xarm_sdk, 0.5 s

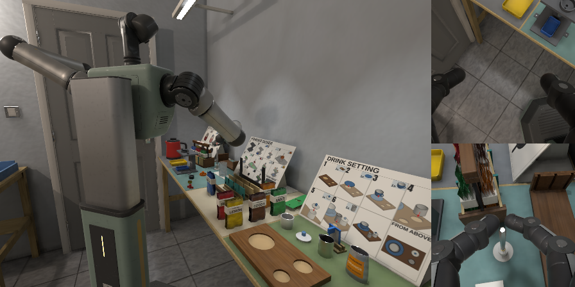R 775 -117 995, 62 52 -59, 68 -73 6, 4, tips 0 -13 144, 23 90 139, 0 9 145, -23 90 139. L 413 420 1251, 62 -16 -77, -26 -97 0, 77, tips 0 48 145, 23 -102 129, 0 -46 146, -23 -102 129. Base. Camera -671 -604 1296, 93 32 -19, 33 -95 -1
right.set_servo_cartesian([775.1, -117.3, 995.4, 174.1, -54.0, 47.6])
right.set_gripper_position(29)
right.move_thumb(0.0, -13.0, 144.0)
right.move_index(23.0, 90.1, 138.7)
right.move_middle(0.0, 9.1, 145.4)
right.move_ring(-23.0, 90.1, 138.7)
left.set_servo_cartesian([412.9, 420.2, 1251.4, -179.9, -39.8, -15.1])
left.set_gripper_position(519)
left.move_thumb(0.0, 48.3, 144.6)
left.move_index(23.0, -102.5, 129.2)
left.move_middle(0.0, -46.4, 146.2)
left.move_ring(-23.0, -102.4, 129.1)
base.move(0.0, 0.0, 0.0)

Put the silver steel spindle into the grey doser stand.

right.set_gripper_position(204)
right.move_thumb(0.0, -25.1, 144.9)
right.move_index(23.0, 102.1, 128.7)
right.move_middle(0.0, 22.8, 146.8)
right.move_ring(-23.0, 102.1, 128.7)
left.set_servo_cartesian([412.9, 420.3, 1251.4, -179.9, -39.8, -15.1])
left.set_gripper_position(523)
left.move_thumb(0.0, 48.6, 144.6)
left.move_index(23.0, -101.9, 129.4)
left.move_middle(0.0, -46.8, 146.2)
left.move_ring(-23.0, -101.7, 129.7)
base.move(0.0, 0.3, 0.0)
